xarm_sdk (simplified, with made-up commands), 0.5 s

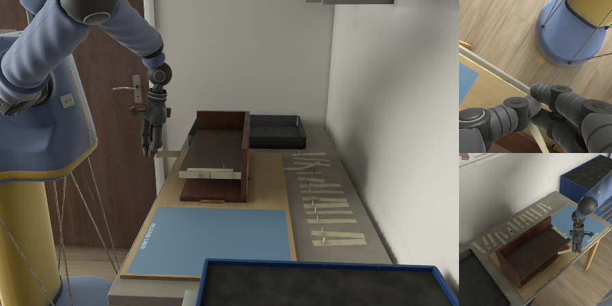R 460 -137 166, -17 0 -99, -49 87 9, 0, tips 0 -5 174, 15 3 177, -15 3 177. Base. Camera 815 -1462 649, -6 94 -34, 100 7 0
arm.set_servo_cartesian([460.4, -136.6, 166.1, 174.9, -8.5, -149.9])
arm.set_gripper_position(0)
arm.move_thumb(0.0, -5.2, 174.4)
arm.move_index(15.2, 3.0, 176.5)
arm.move_middle(-15.2, 3.4, 177.2)
base.move(0.0, 0.0, 0.0)

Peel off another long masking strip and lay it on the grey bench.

arm.set_servo_cartesian([462.8, -137.6, 175.1, 174.9, -8.6, -149.9])
arm.move_thumb(0.0, -1.3, 172.4)
arm.move_index(15.2, 0.2, 175.5)
arm.move_middle(-15.2, 0.4, 176.1)
